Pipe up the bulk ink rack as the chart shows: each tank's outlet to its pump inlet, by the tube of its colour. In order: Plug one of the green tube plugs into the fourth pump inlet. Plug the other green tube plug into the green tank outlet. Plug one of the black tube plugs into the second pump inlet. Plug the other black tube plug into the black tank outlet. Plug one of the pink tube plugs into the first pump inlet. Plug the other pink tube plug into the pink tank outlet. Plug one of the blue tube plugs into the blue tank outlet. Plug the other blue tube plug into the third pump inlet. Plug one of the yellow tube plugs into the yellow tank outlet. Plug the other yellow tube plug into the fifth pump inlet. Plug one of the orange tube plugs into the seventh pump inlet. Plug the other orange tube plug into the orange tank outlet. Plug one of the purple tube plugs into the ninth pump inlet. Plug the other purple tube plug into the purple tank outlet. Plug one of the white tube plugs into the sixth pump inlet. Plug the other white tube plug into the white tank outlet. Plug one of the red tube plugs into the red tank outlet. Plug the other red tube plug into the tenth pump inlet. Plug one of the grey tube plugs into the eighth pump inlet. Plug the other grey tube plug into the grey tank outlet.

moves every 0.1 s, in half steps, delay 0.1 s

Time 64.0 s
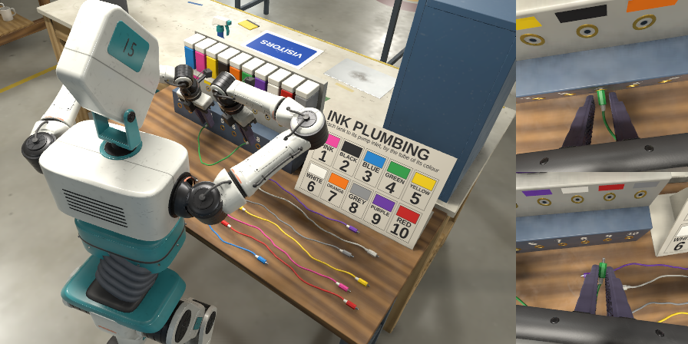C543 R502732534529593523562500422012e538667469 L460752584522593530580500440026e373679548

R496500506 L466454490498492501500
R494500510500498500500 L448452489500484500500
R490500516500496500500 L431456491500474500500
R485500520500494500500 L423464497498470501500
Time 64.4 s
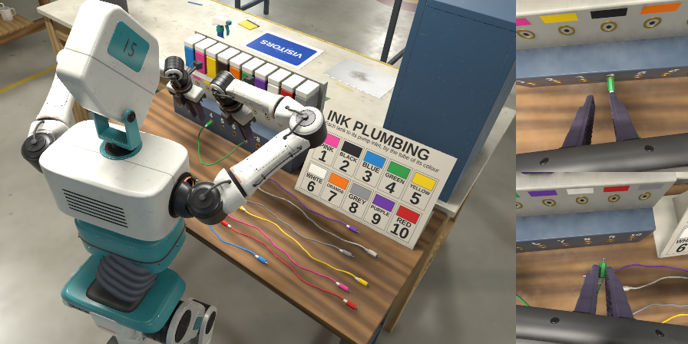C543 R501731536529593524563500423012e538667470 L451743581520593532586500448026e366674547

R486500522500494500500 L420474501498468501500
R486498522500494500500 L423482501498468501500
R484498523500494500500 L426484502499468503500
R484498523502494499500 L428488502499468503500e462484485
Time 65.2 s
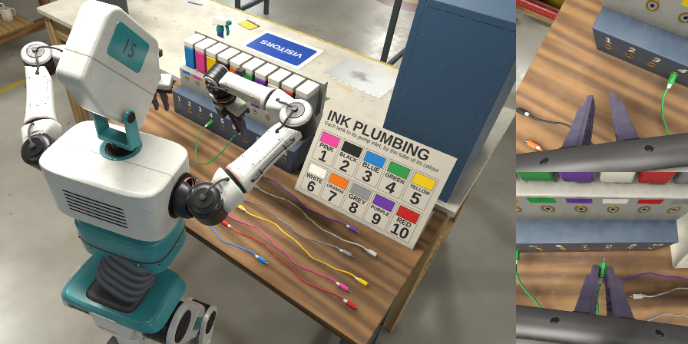C543 R494731546527593526569500428012e532667477 L418735582502593537600500496026e344667541

R487500524500494500500 L435500507500468500500
R487498524501494502500 L435502507500468500500
R487498524 L436504506498468501500e473498491
R487498524502496499500 L438506505498468501500
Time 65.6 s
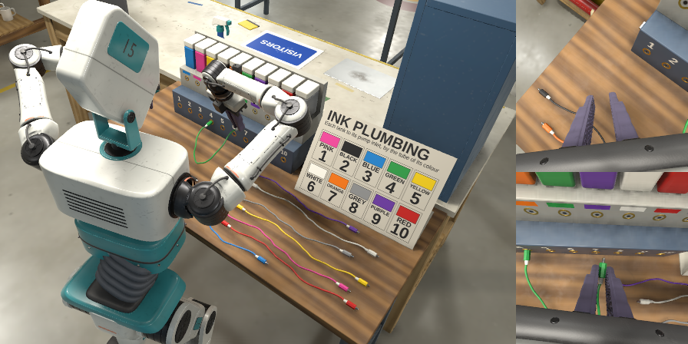C543 R491731551526593527572500431012e529667481 L403735583493593536598500520026e337668539

R488496526502494499500 L438508505501468502500
R489496528500494500500 L436512506501468502500
R488496526500494500500 L438512505500468500500
R490498525500494500500 L438516505500466500500
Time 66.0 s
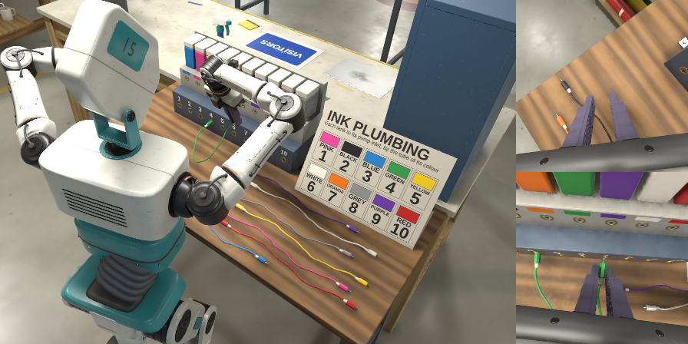C543 R489730557525593528575500434012e526667485 L389738585484593533590500544026e331669537

R492498528 L439518507500466500500
R493496532502496499500 L439520507499468503500e482508491
R491496533502494499500 L441526506499468503500
R495496536500494500500 L443530505500468500500
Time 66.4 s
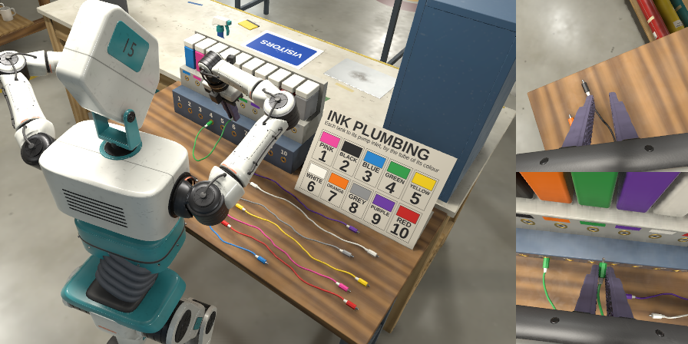C543 R487729564524593529578500437012e522668488 L375742586475593528576501565026e325672535

R499496538500494500500 L444538505500470500500
R502498537 L456542506500476500500
R508500534502498499500 L470542503500482500500
R509500524 L485532501501490502500
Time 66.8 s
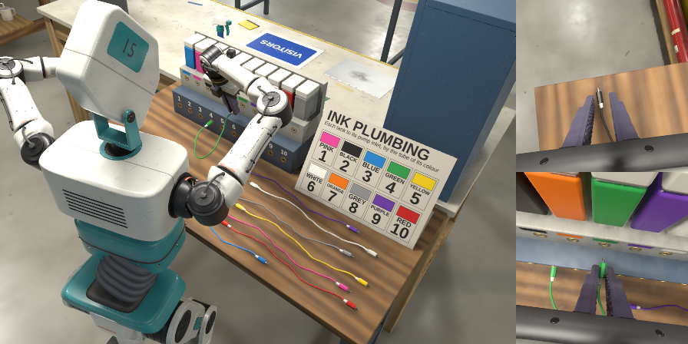C543 R487729572523593529580499440012e517669492 L365750587471593522561501580026e321676534

R507498514 L495520498
hold
L500502500
hold
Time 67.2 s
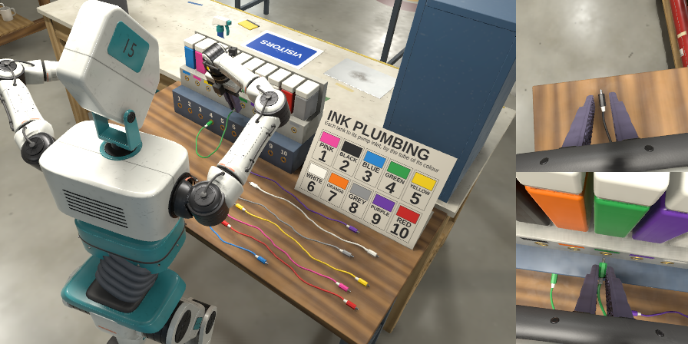C543 R488729574523593530580500440012e516670493 L363754587469593521558501581026e321678534

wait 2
R505502502
R509502505
R510502506
R508502507
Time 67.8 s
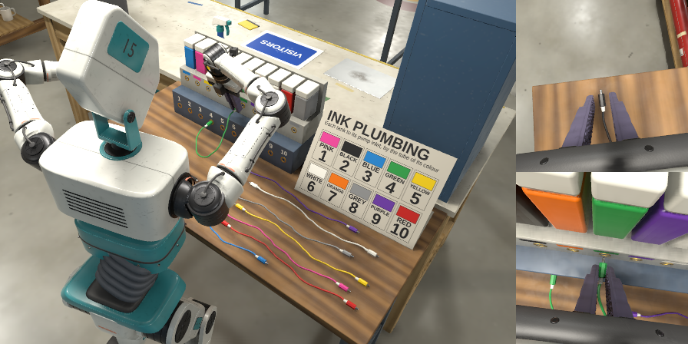C543 R489729575523593530580500440012e516670493 L363754587469593521558501581026e321678534

R508502507
R508500507
R509500509
R510500511
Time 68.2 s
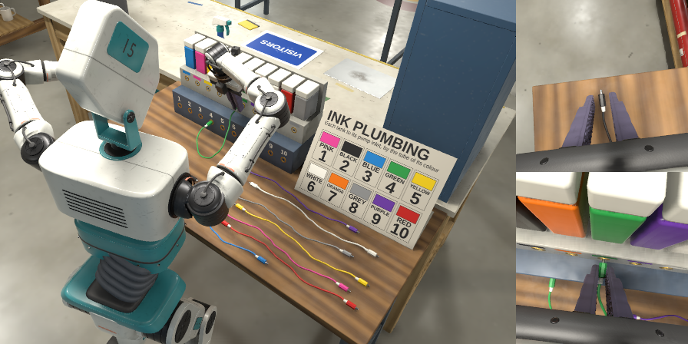C543 R490729576523593530580500440012e516671493 L363754587469593521558501581026e321678534

R510500511
R513500514
R514500515
R514500515
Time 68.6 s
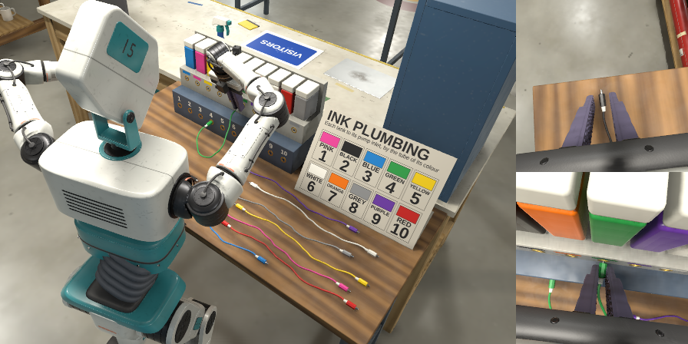C543 R490729577522593529580500440012e515671494 L363754587469593521558501581026e321678534

R513500514
hold
hold
hold
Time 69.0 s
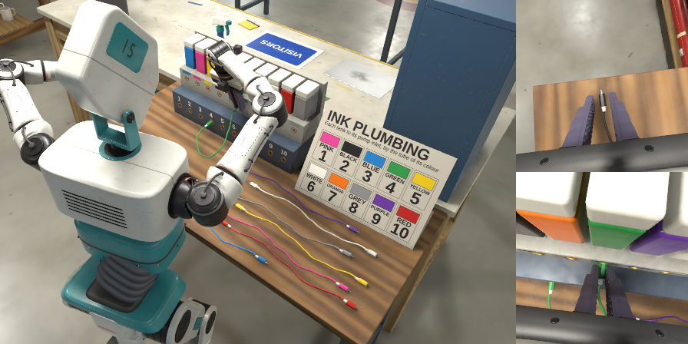C543 R491729578522593528580499440012e515671495 L363754587469593521558501581026e321678534

hold
hold
R507502505
R503502501504500498514
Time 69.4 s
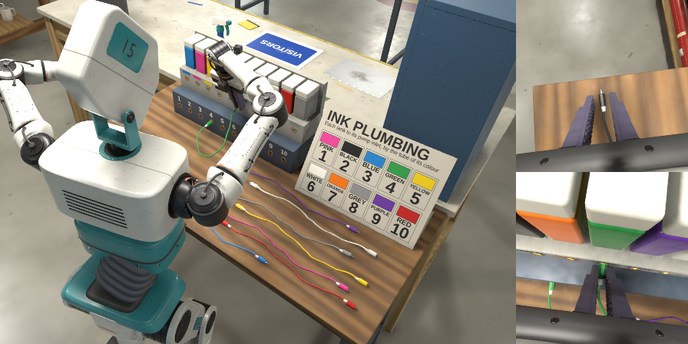C543 R491729578522593529580500440012e515671494 L363754587469593521558501581026e321678534

R502502499502500499513
hold
hold
hold
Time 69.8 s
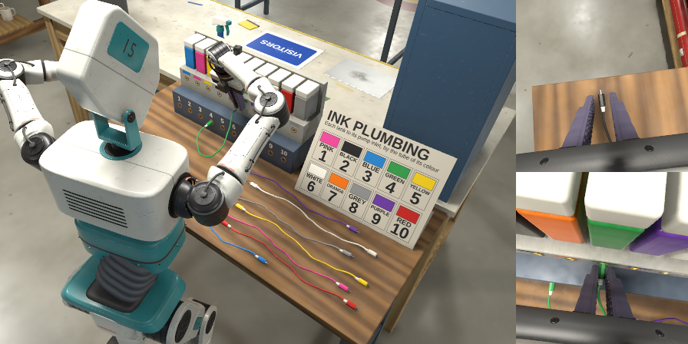C543 R491729578522593530580500440016e516671494 L363754587469593521558501581026e321678534

hold
hold
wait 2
R496490497
R494480492500502500500
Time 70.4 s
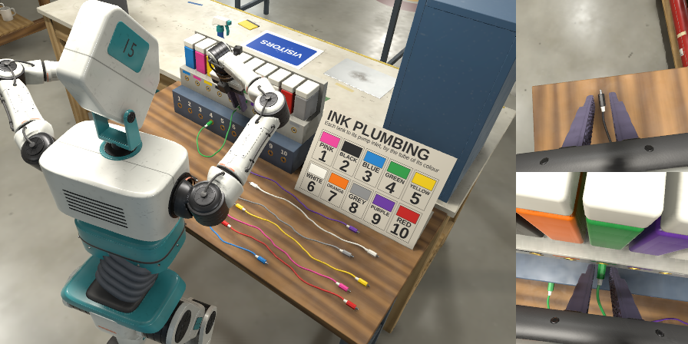C543 R491729578523593530580500440025e516671494 L363754587469593521558501581026e321678534

R484470481500508500500
R475464467500512500500e491468491
R468464451500520500500
R464470440500528500500
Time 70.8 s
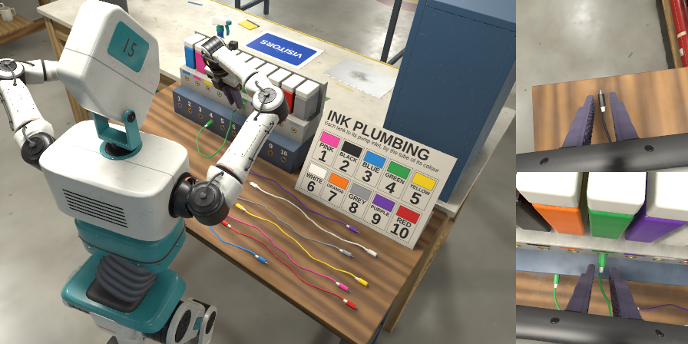C543 R487722572525593528575500434025e515667493 L363754587469593521558501581026e321678534

R461478441500532500500
R461488446498532501500
R464494448498532501500
R469498450500532500500
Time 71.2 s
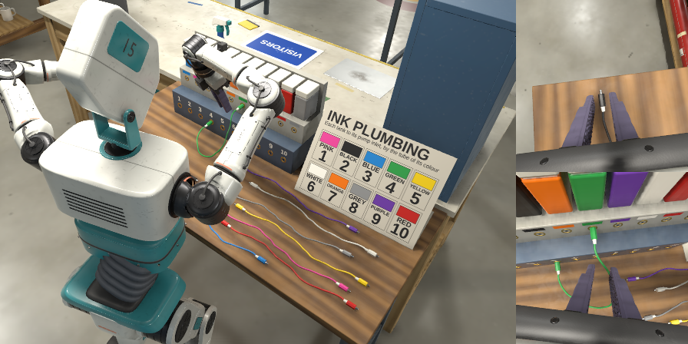C543 R479718559531593522558500418025e511661491 L363754587469593521558501581026e321678534

R471504454500532500500
R472508456498532501500
R474510459498532501500
R474512459498532501500e473482500
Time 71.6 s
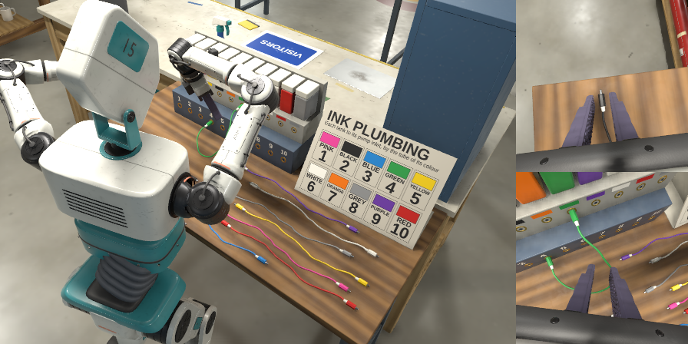C543 R472719549535593514536500407025e507658492 L363754587469593521558501581026e321678534

R473516462498532501500e470474497
R474516464500532500500
R476516465500532500500
R477518467498530501500
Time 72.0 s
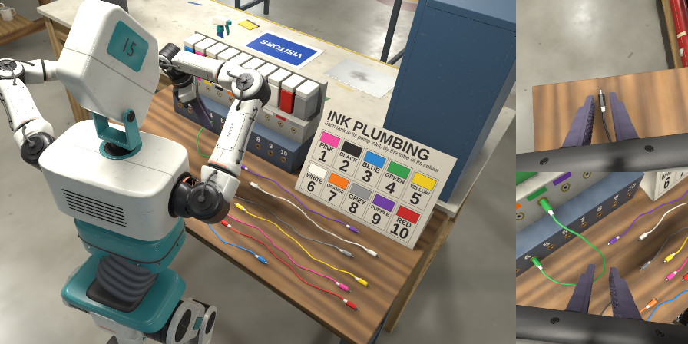C543 R466722541538593505512500401025e501655492 L363754587469593521558501581026e321678534

R477520467498530501500
R475524467500532500500
R479528470500532500500
R480530472500532500500
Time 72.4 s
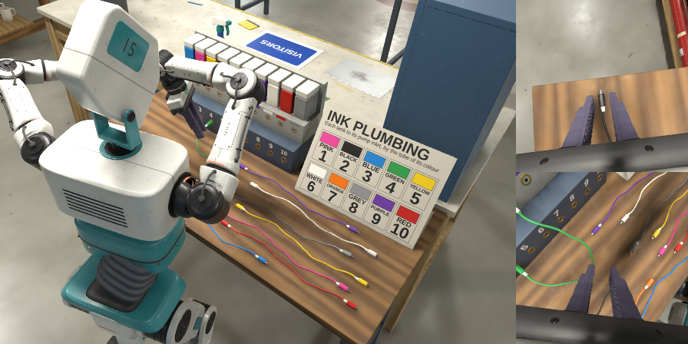C543 R461727533538593495487500401025e498655494 L363754587469593521558501581026e321678534

R479534470500532500500
R479536470500532500500e489506505
R483540473501530502500
R482544476501530502500
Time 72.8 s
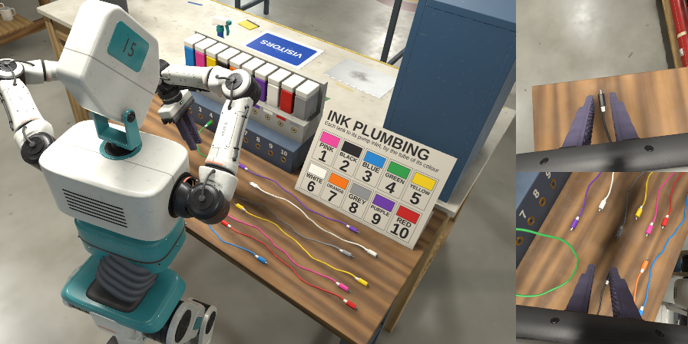C543 R457735527536593487463501407025e495657496 L363754587469593521558501581026e321678534

R484556477498532501500
R486562480498530501500
R490562485500520500500
R495552489501512502500
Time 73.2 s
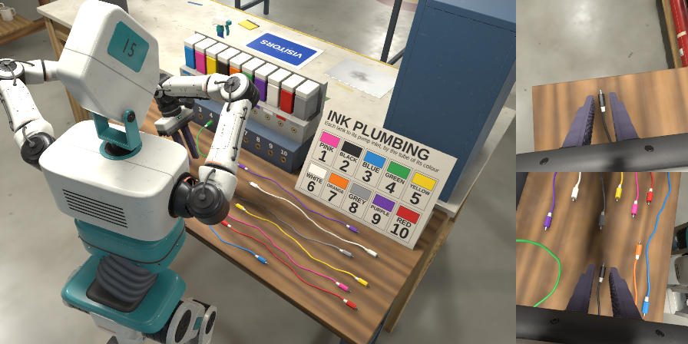C543 R454747522531592478443500418025e494662499 L363754587469593521558501581026e321678534

R497536495501506502500
R498522501
hold
R500502500
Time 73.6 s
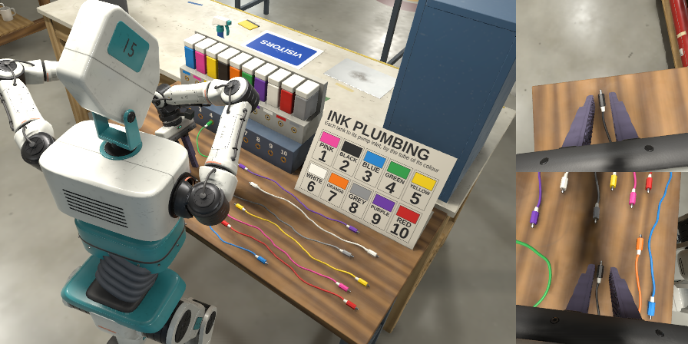C543 R453754521530593477440500420025e494666501 L363754587469593521558501581026e321678534

hold
hold
R498502501 L500504500
R498508501 L500508500
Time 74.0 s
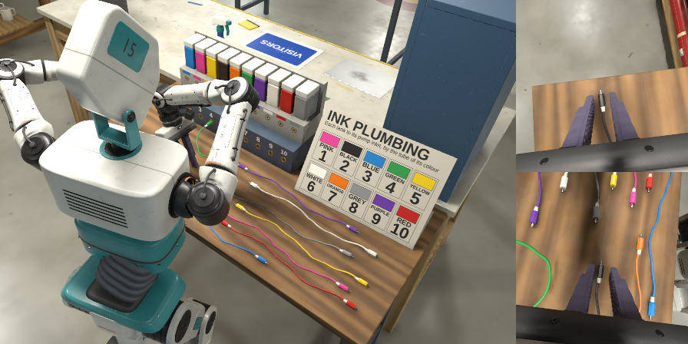C543 R453754521530593478440500420025e494666501 L363754587469593521558501581026e321678534

R499516503 L499516498
R499520503 L499522498
R499526503 L501528497
R499530503 L500530496502498499500
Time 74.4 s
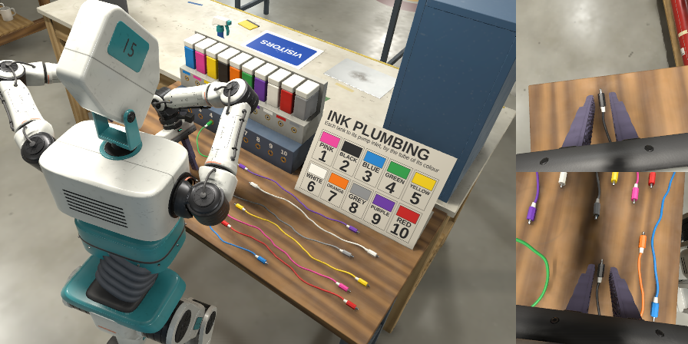C543 R453758521530593477440500420025e493668502 L363758587469593521558501581026e321679534

R501528502500498500500e491508504 L500526496
R500520500 L501520497e504500503
R498512501 L502514499
R500508500 L503508501
